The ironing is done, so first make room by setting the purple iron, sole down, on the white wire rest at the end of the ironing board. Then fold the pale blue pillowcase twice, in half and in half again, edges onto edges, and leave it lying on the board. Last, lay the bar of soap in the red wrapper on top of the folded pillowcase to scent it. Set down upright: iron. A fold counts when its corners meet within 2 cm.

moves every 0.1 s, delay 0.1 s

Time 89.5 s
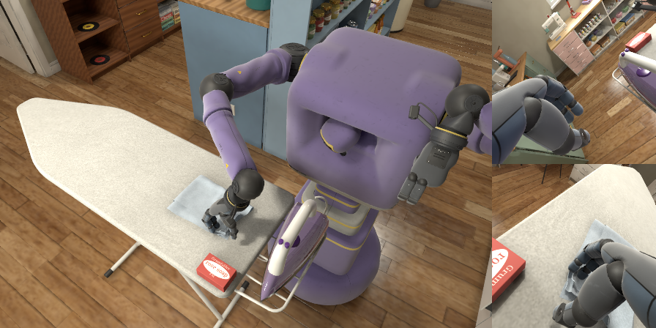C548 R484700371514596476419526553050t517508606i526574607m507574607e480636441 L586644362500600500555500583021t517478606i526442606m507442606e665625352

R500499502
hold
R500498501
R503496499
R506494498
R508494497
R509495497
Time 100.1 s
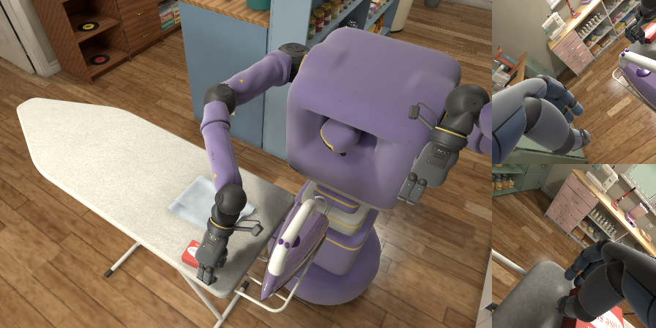C548 R479702344500600500443500418021t517519606i526556606m507556606e482642437 L586644362500600500555500583021t517478606i526442606m507442606e665625352

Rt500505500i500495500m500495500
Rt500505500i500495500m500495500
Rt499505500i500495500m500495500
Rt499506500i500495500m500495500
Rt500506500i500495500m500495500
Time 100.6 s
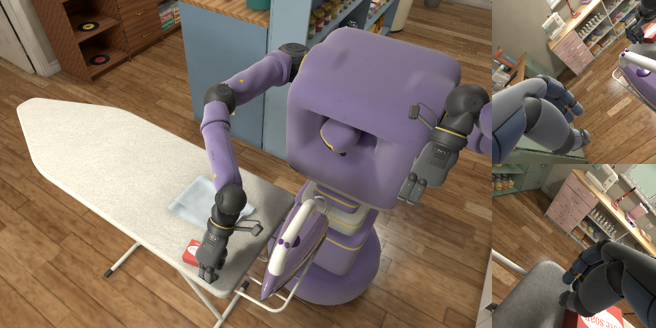C548 R479702344500600500443500418007t517526606i526548607m507548607e482642437 L586644362500600500555500583021t517478606i526442606m507442606e665625352

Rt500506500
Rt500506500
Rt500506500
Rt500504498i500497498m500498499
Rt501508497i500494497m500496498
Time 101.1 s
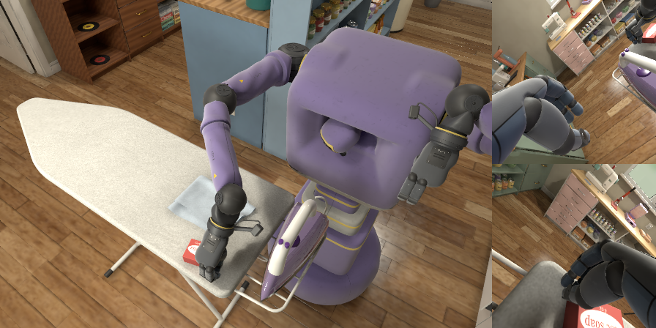C548 R479702344500600500443500418000t517534606i526545607m507545607e482642437 L586644362500600500555500583021t517478606i526442606m507442606e665625352

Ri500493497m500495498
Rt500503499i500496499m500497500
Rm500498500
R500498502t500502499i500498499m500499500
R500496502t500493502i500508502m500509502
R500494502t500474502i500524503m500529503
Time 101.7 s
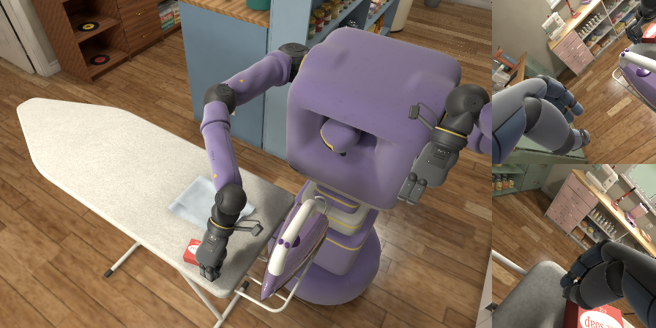C548 R479702344500600500443500418000t517534605i526543607m507543607e482642438 L586644362500600500555500583021t517478606i526442606m507442606e665625352

R501491501t500464500i500540500m500538500
R501489501t500468498m500530499
R501487501t500480498i500520497
R500485501m500509498e502492499
R500484502
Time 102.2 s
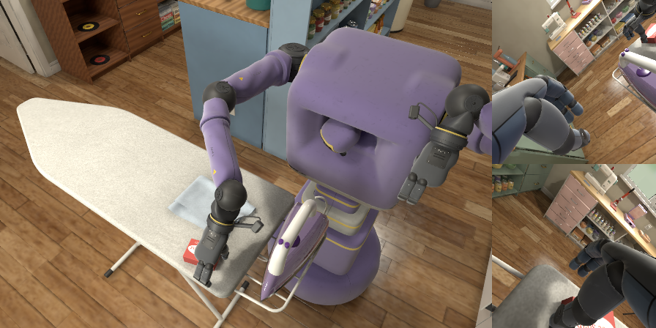C548 R480697344500600500443500418071t517496606i526582607m507582607e482639438 L586644362500600500555500583021t517478606i526442606m507442606e665625352

R500483502
R498483504
R496485507500499500500
R494489510500496500500
R493493512500494500500
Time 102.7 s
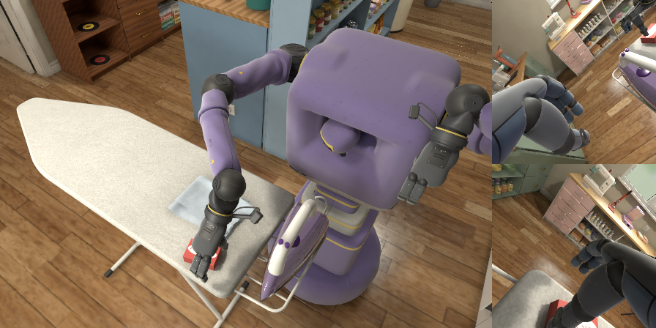C548 R478689346500600500444500417076t517494606i526586607m507586607e479635441 L586644362500600500555500583021t517478606i526442606m507442606e665625352

R492496513500494500500
R492497513500494500500
R492498513500493500500
R492498512500493500500
R492498512500494500500
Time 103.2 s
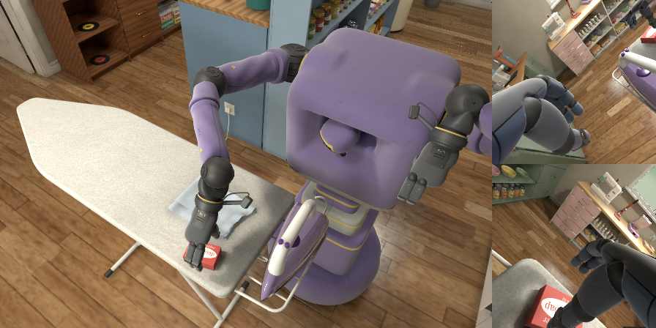C548 R474688352500600500455500411076t517494606i526586607m507586607e473635449 L586644362500600500555500583021t517478606i526442606m507442606e665625352

R494499511500495500500e494500510
R495499509500496500500e496499507
R496498508500496500500
R497498506
R497498504500498500500
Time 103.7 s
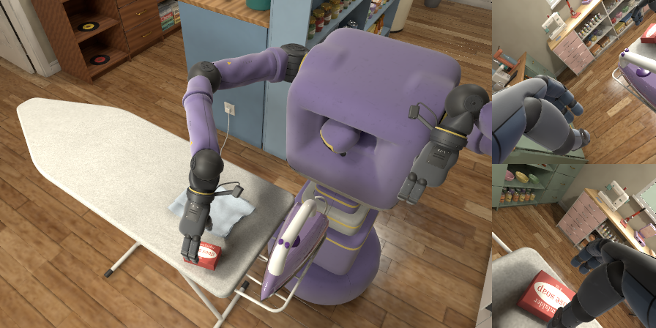C548 R470688357500600500463500407076t517494606i526586607m507586607e470635453 L586644362500600500555500583021t517478606i526442606m507442606e665625351

R499498503
hold
hold
hold
R501507500500498500500
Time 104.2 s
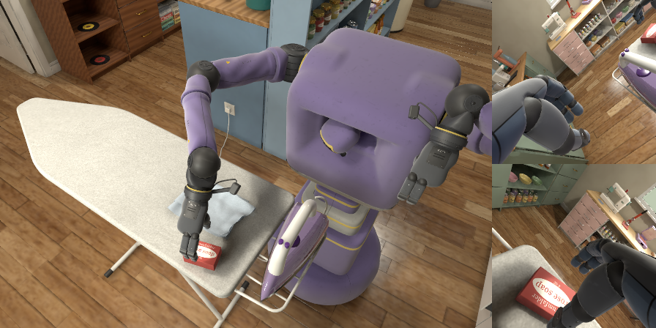C548 R470688357500600500464500407076t517494606i526586607m507586607e470635454 L586644362500600500555500583021t517478606i526442606m507442606e665625351

R501515500500496500500
R501519500500496500500
R501517501500497500500
R501516501500498500500
R501514501
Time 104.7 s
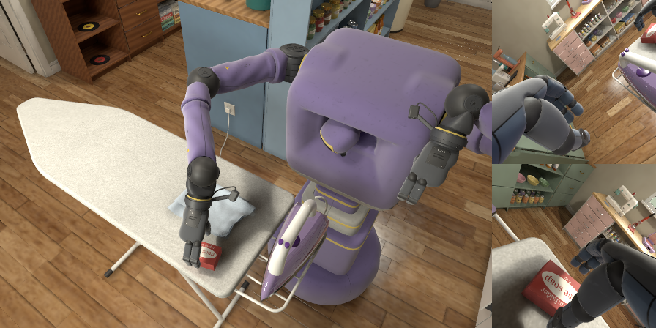C548 R470697357500600500470500405076t517494606i526586607m507586607e470640453 L586644362500600500555500583021t517478606i526442606m507442606e665625351

R501513501
R501511501
R501506501
hold
hold
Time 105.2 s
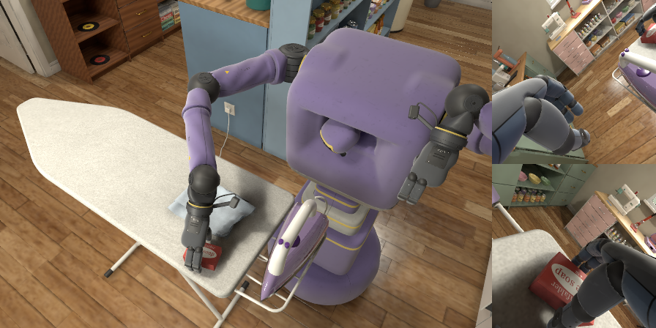C548 R470702357500600500470500405076t517494606i526586607m507586607e470643452 L586644362500600500555500583021t517478606i526442606m507442606e665625351

Rt500504500i500495500m500495500
hold
Ri500495500m500495500
Rt500503500i500495500m500495500
R500499502t500504500i500495500m500495500
Ri500495500m500495500
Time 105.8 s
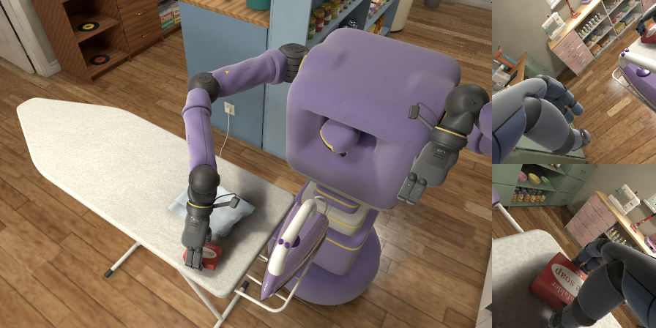C548 R470702357500600500470500405063t517500606i526578607m507578607e470643453 L586644362500600500555500583021t517478606i526442606m507442606e665625351

Rt500503500i500495500m500495500
Rt500503500i500495500m500495500
Rt500503500i500495500m500495500
Rt500503500i500495500m500495500
R501498501t500500499i500500499m500495500
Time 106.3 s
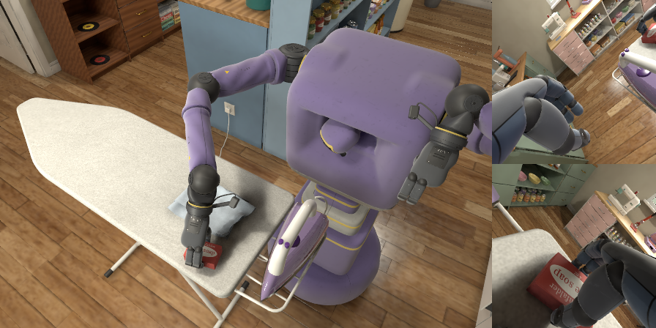C548 R470703357500600500470500405053t517504606i526572607m507572607e470643453 L586644362500600500555500583021t517478606i526442606m507442606e665625351

Rt500503500i500498500m500499500
Rt500509500i500495499m500498499
Rt500514501i500492499m500497500
Rt501512500
Rt501513500i500490499m500494500
Rm500494499
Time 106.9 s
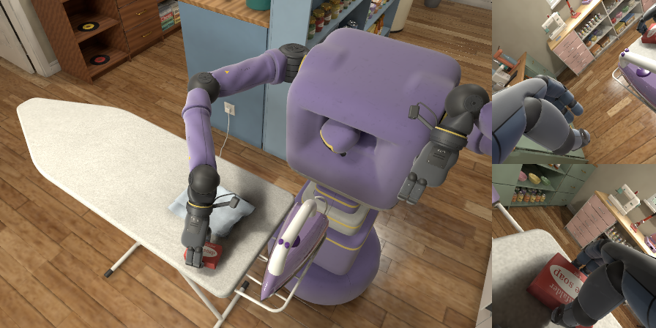C548 R470703357500600500470500405050t517505606i526571607m507571607e470643453 L586644362500600500555500583021t517478606i526442606m507442606e665625351

hold
hold
R500487501500503500500e502492499
R501474503500507500500e502483501
R505466515499510500500
R507467529500513500500
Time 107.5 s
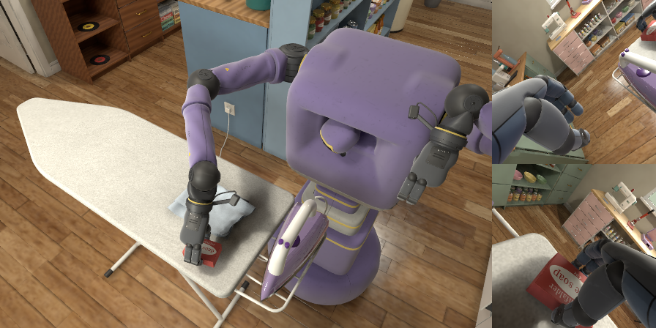C548 R470696358500600500463500407050t517505606i526571607m507571607e469637455 L585643362500600500556500583021t517478606i526442606m507442606e665625352

R509478540500514500500
R511491546500514500500
R511500541500510500500e491493527
R510505531500506500500
R508510522
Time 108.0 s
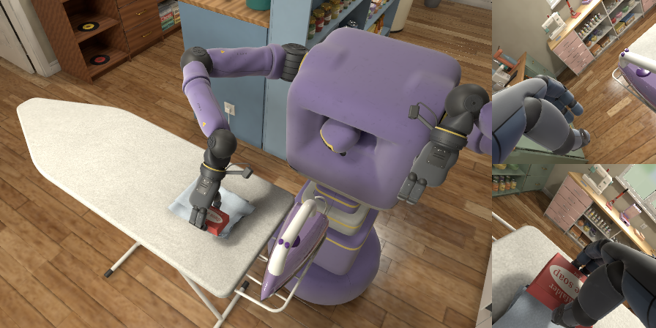C548 R475689378500600499444499417050t517505606i526571607m507571607e463631470 L586643362500600500555500583021t517478606i526442606m507442606e665625352

R506513515
R504509508
hold
hold
hold
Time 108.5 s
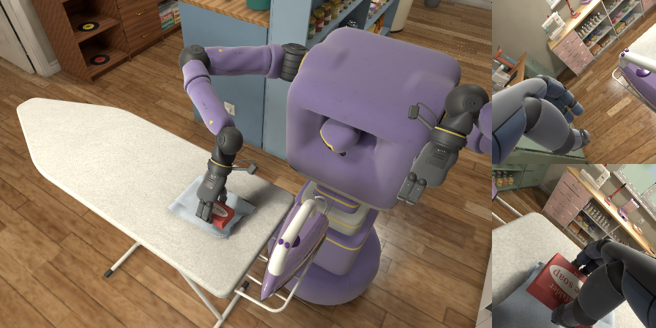C548 R477694383500600500443500418050t517505606i526571607m507571607e462633472 L585644362500600500555500583021t517478606i526442606m507442606e665625352

R501503500
R501508500
R501510500
R502508500
R502506500
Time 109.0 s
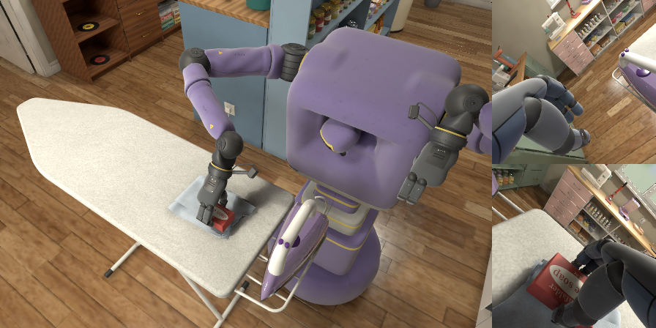C548 R478698383500600500443500418050t517505606i526571607m507571607e462636471 L585644362500600500555500583021t517478606i526442606m507442606e665625352

R502505500
R502505500
R502505500t500510500i500493499m500496500
Rt500503500i500498500m500499500
Rt500499500i500501500m500501500
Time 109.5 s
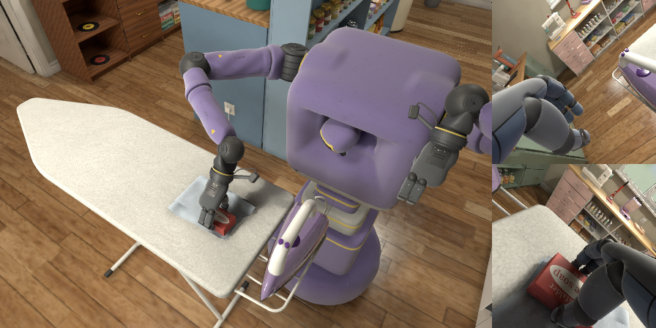C548 R478701383500600500443500418051t517505606i526571607m507571607e462637470 L585644362500600500555500583021t517478606i526442606m507442606e665625352

Rt500497500i500503500m500503500
R501499501t500495500i500505500m500505500
Rt500491500i500512500m500511500
Rt500494500i500509500
Rt500499500
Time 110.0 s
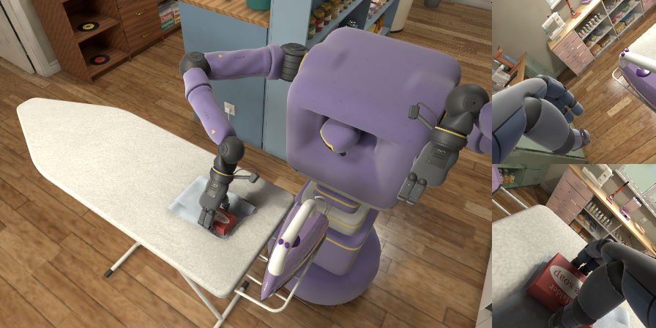C548 R478701383500600500443500418070t517496606i526581607m507581607e462637470 L586644362500600500555500583021t517478606i526442606m507442606e665625352

hold
hold
R500487501
R500474501e501487503
R498460504e502480506
R495454509t500493499i500507500m500507500e501479512
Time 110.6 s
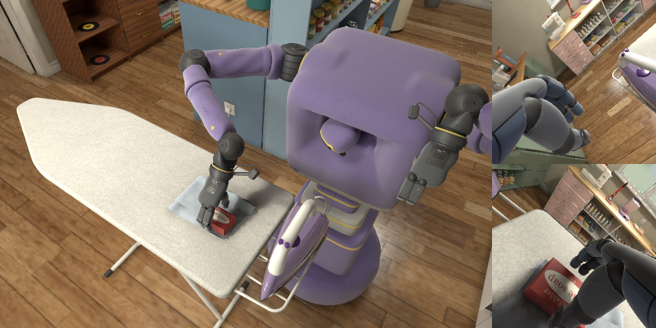C548 R478694383500600500443500418070t517498606i526583607m507583607e463632472 L585644362500600500555500583021t517478606i526442606m507442606e665625352

R486456520t500491498i500509500m500509500
R478465531
R473471537
R471474540
R471475540
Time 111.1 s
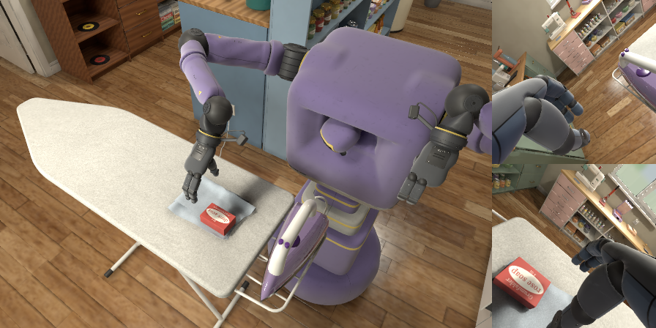C548 R467675397500600500443500418083t517489604i526592607m507592607e460629493 L585644362500600500555500583021t517478606i526442606m507442606e665625352

R472476540
R474477537
R476479533e505502528
R483485524e504500517
R490490514e502502510
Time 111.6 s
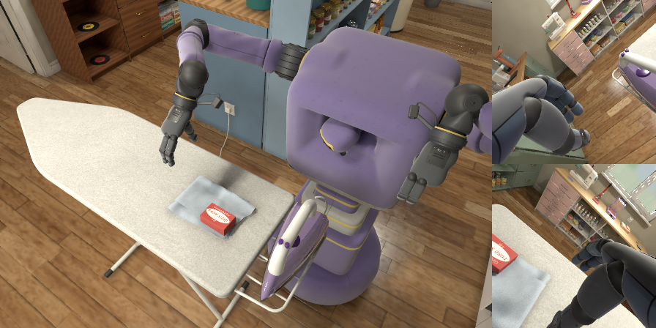C548 R453663416500600499443500418083t517489604i526592607m507592607e462632511 L585644362500600500555500583021t517478606i526442606m507442606e665625351

R496494507e500502501
Re500500499
hold
hold
hold
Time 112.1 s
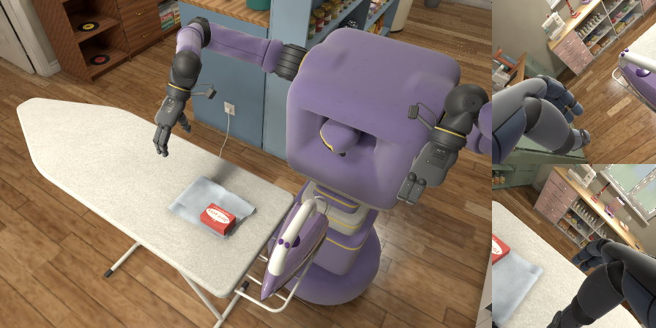C548 R451661419500600500443500418083t517489604i526592607m507592607e462632512 L585644362500600500556500583021t517478606i526442606m507442606e664625351

R501499501
hold
hold
hold
hold
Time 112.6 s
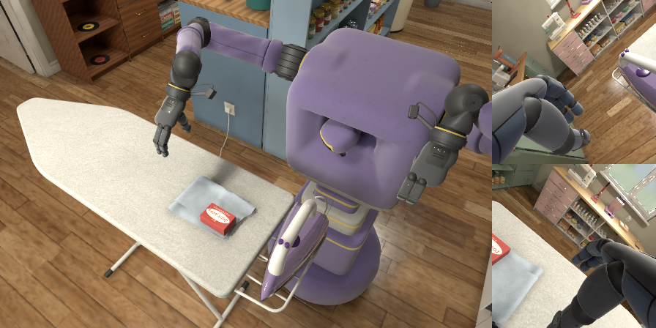C548 R451662419500600500443500418083t517489604i526592607m507592607e462632512 L585643362500600500555500583021t517478606i526442606m507442606e664625351

hold
hold
hold
hold
hold
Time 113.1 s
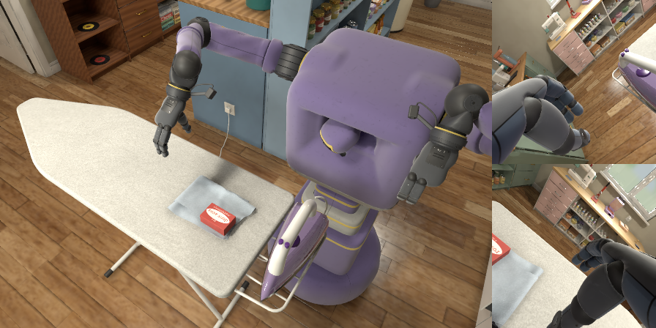C548 R451662419500600500443500418083t517489604i526592607m507592607e462632512 L585643362500600500555500583021t517478606i526442606m507442606e664625351

done
